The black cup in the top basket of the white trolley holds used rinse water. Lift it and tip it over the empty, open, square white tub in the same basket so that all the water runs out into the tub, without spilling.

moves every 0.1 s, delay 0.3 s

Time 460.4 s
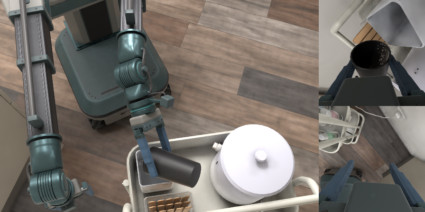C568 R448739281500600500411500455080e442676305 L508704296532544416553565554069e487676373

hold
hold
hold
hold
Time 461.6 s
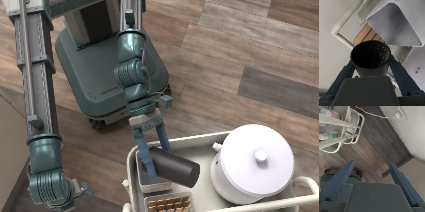C568 R448739281500600500411500455080e442676305 L508704296532544416555564554069e487676373

hold
hold
hold
hold
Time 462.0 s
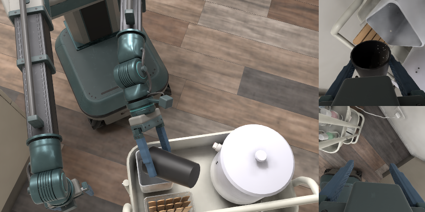C568 R448739281500600500411500455080e442676305 L508704296532544416555564554069e487676373

hold
L501498501
L501498501499499502500
L501498501499498503500
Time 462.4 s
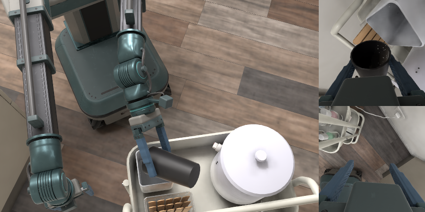C568 R448739281500600500411500455080e442676305 L508704296532544416555564554069e487676373

L502498501498498504500
L502498501498498505500
L503498501498497507500
L503498501498496507500
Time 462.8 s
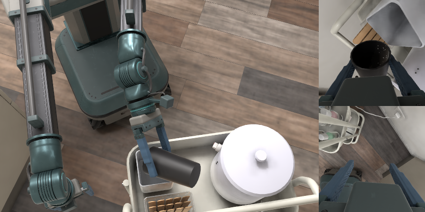C568 R448739281500600500411500455080e442676305 L508704296532544416552566554069e487676373

L503498501497496508500
L504499501497495509500
L504499501497495510500
L504499501497495510500
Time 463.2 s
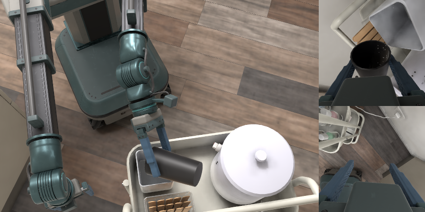C568 R448739281500600500411500455080e442676305 L509704296532544416543572554069e488676373

L505499501496494511500
L505499502496494511500
L505499502496494512500
L505499502496494513500
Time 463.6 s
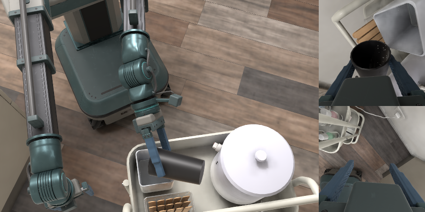C568 R448739281500600500411500455080e442676305 L511704296532544416528580553069e490676373

L506499502496494513500
L506498503495494513500
L505498503495494514500
L504498502495494514500
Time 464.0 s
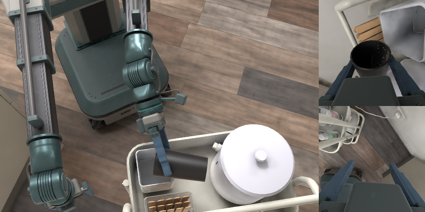C568 R448739281500600500411500455080e442676305 L513705296531545416508587550069e492676373

L504498502495494515500
L504498502495494515500
L504497502495495515500
L503496502494495515500
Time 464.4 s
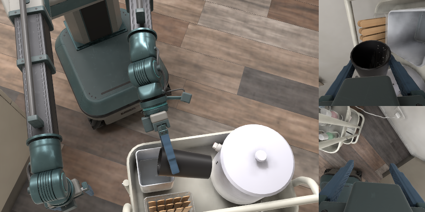C568 R448739281500600500411500455080e442676305 L515705297530545416488589544069e494676374

L503495502494495515500
L503495501494496515500
L503495501494496516500
L503495501494496516500
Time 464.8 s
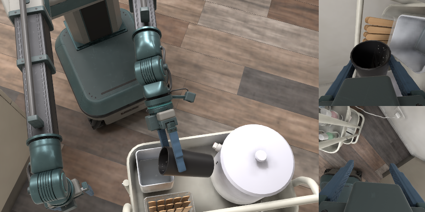C568 R448739281500600500411500455080e442676305 L517704297526544414465587535069e497676376

L503494501494496515500
L503493500494497515500
L503494501495497516500
L504494502495497516500
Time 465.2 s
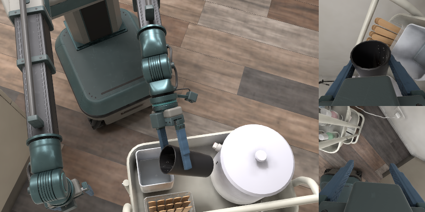C568 R448739281500600500411500455080e442676305 L518703297522542412444579524069e500676377

L504495502496497515500
L505496502497497515500
L505498503498497515500
L506498503498496515500
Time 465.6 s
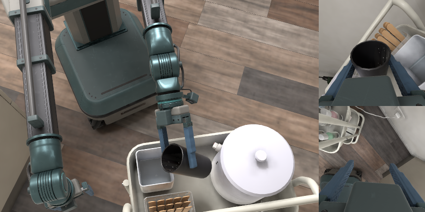C568 R448739281500600500411500455080e442676305 L519701297517539410426566515069e504676378

L506498503498496514500
L506498503498496514500
L506498503499497513500
L506498502499497513500
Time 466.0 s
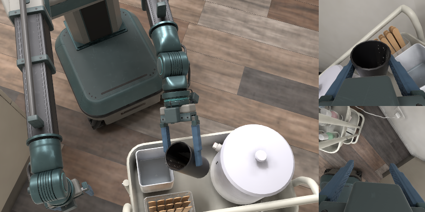C568 R448739281500600500411500455080e442676305 L522701298512539409412546508069e508676380

L505499502499496512500
L504499503500496511500
L504500503500497511500
L504500503500497510500
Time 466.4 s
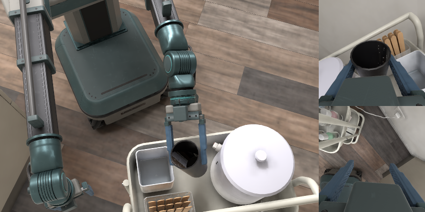C568 R448739281500600500411500455080e442676305 L524701299509539408404529502069e512676380

L504500503500497509500
L503500503501497508500
L503501503501497507500
L502500502501498506500
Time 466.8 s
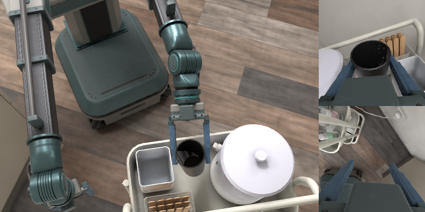C568 R448739281500600500411500455080e442676305 L526702299508540409401513497069e514676381

L502500502500498505500
L502499502500499504500
L501499502500499503500
L501499502
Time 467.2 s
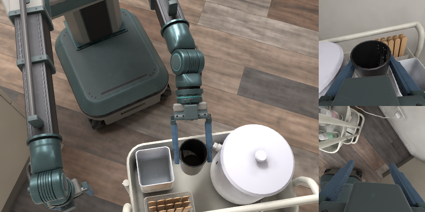C568 R448739281500600500411500455080e442676305 L527703300507541409400504494069e515676381

hold
hold
hold
R500500501 L500500501
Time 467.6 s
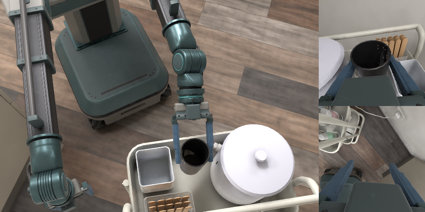C568 R448739281500600500411500455080e442676305 L528703300507542409400500492069e516676381

R500505501e500507500 L500506501e500507499
R500513501e500515500 L500514501e500515499
R500521501e500520500 L500521500e500520499
R500527500e500523500 L500527500e500523498
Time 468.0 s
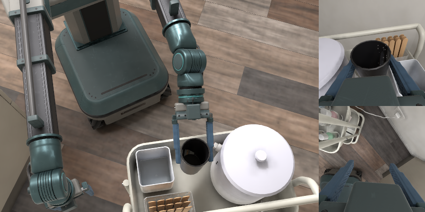C568 R448740281500600500411500455080e442677305 L528703301507542409400500492069e516677381

R500528500e500523500 L500528501e500523498
R499527501e500523500 L500525501499500500500e500523499
R499528501e500522500 L500524501e500522499
R500528501e500523500 L500524501e500523499
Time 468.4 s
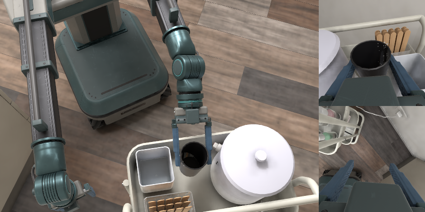C568 R448747281500600500411500455080e442684305 L528711300507543410400500492069e516684381

R500527501e500523500 L500524501e500523500
R500525501e500523500 L500521501e500523501
R500519500e500521500 L500515501e500521502
R500510500e500512500 L500507501e500512501
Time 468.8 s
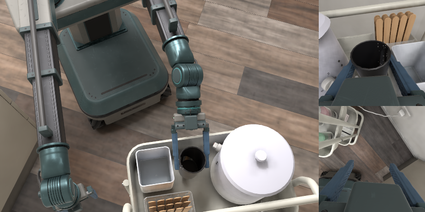C568 R448759281500600500411500455080e442697305 L528723300507544410400500492069e516697380

hold
hold
R500498501 L500499501500500500514
L500499501500500500507
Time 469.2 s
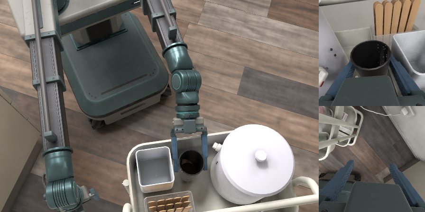C568 R448765281500600500411500455080e442702305 L528729300507542409400500492069e516702381

hold
hold
hold
hold
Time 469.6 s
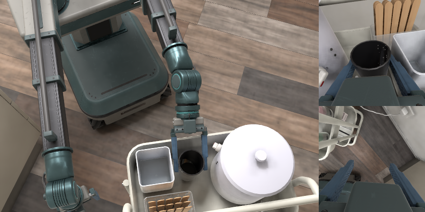C568 R448765281500600500411500455080e442702305 L528729300507542410400500492074e516702381

hold
hold
L500498503
L500497505499500500500
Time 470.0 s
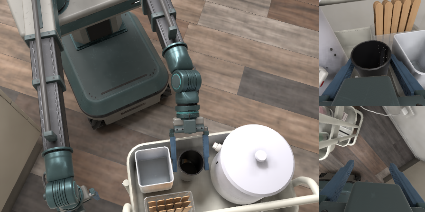C568 R448765281500600500411500455080e442702305 L528729301507542410400500492076e516702381

L500496509
L500496513498500500500
L499495516
L499495518498500500500
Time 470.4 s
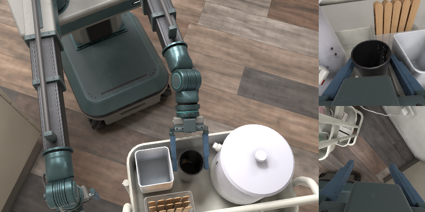C568 R448765281500600500411500455080e442702305 L528729302507542409400500492076e516702383

L498494520498500500500
L498494521497500500500
L499494521
L499494521498500500500
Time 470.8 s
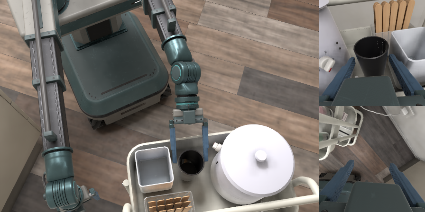C568 R448765281500600500411500455080e442702305 L527728307507540409400500492076e515702388

L499494521498500500500
L499494520498500499504
L499495517498500499500
L499496514
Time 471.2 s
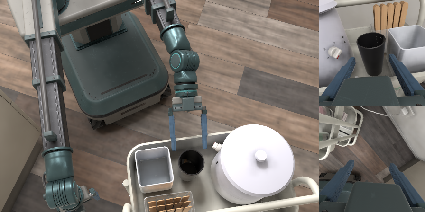C568 R448765281500600500411500455080e442702305 L527726316507537407400500492076e514702397

L499497510499500500500
L499497507
hold
hold
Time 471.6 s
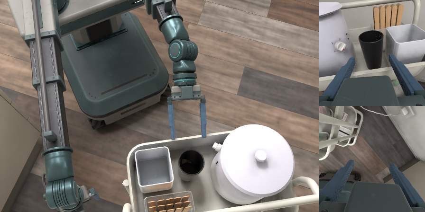C568 R448765281500600500411500455080e442702305 L526724323507535407400500492076e513702405

hold
hold
hold
R500497501 L500497501
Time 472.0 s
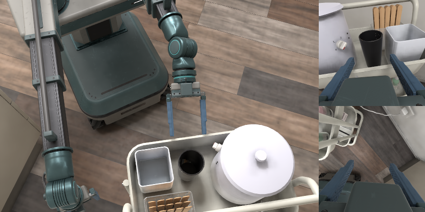C568 R448765281500600500411500455080e442702305 L526724325507534406400500492080e512702407

R500493501e500494500 L500492501e500494500
R500486501e500488500 L500486501e500488500
R500479500e500482500 L500479501e500482500
R500473500e500478500 L500473501e500478501
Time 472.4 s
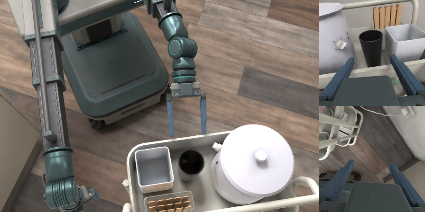C568 R448765281500600500411500455080e442701305 L526724325507534406400500492080e513701407

R500468501e500477500 L500468501e500477502
R500469501e500477500 L500469501e500477501
R500468501e500477500 L500471501e500477501
R500469501e500477500 L500473501e500477500
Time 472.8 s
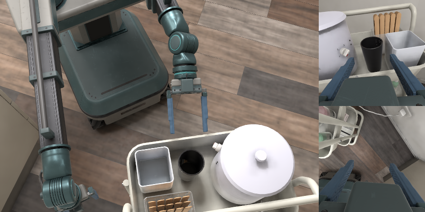C568 R448758281500600500411500455080e442695305 L526717325507534406400500492080e513695407

R500469501e500477500 L500473501e500477500
R500468500e500477500 L500473501e500477500
R500468500e500477500 L500473501e500477500
R500469501e500477500 L500473501e500477500
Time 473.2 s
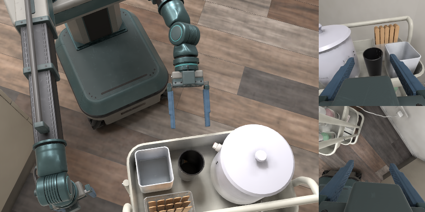C568 R448747281500600500411500455080e442683305 L526704325507532406400500492080e513683407

R500469501e500477501 L500473501e500477500
R500470501e500477500 L500474501e500477500
R500473501e500477500 L500477501e500477499
R500479501e500480500 L499482501e500480498
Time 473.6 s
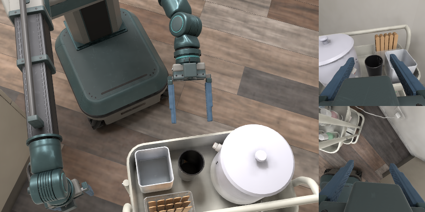C568 R448737281500600500411500455080e442673305 L526695325507533406400500492080e513673407

R500488501e500490500 L499490501e500490499
hold
hold
L500498501
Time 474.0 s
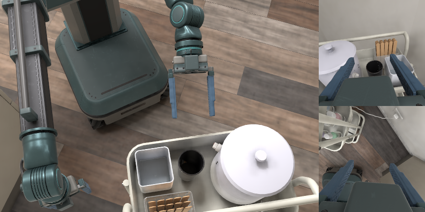C568 R448728281500600500411500455080e442666305 L526687325507534406400500492080e513666407

hold
hold
hold
hold
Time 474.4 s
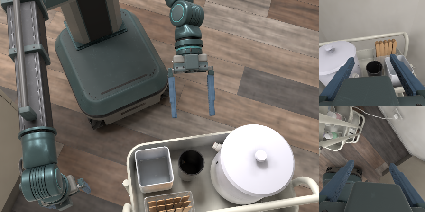C568 R448728281500600500411500455080e442665305 L526687325507534406400500492080e512665407

hold
hold
hold
hold
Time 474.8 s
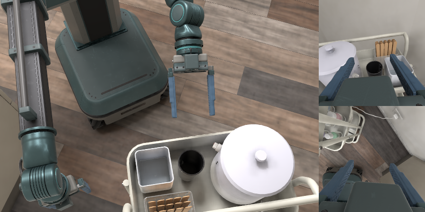C568 R448728281500600500411500455080e442665305 L526687325507534406400500492080e512665407

hold
hold
hold
hold
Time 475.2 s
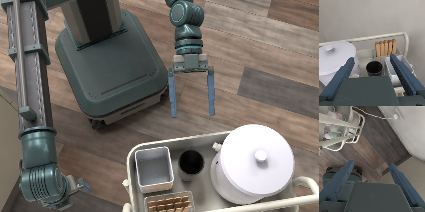C568 R448728281500600500411500455080e442665305 L526687325507534406400500492080e512665407

hold
hold
hold
hold
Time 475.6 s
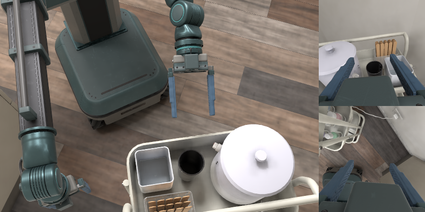C568 R448728281500600500411500455080e442665305 L526687325507534406400500492080e512665407

done
